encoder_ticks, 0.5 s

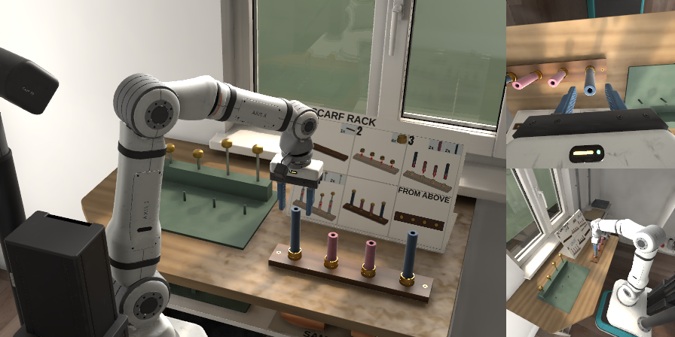R joints 35 4 113 0 63 -34, 401 -235 163, 0 0 -100, 1 100 0, 54. Torso joints 331. Base. Camera -860 -609 1038, 81 31 -51, 35 -94 -1
2441,2094,3328,2049,2770,1661,54,331,0,0,2048

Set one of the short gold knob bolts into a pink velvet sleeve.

2312,2075,3287,2049,2829,1790,55,331,0,0,2048
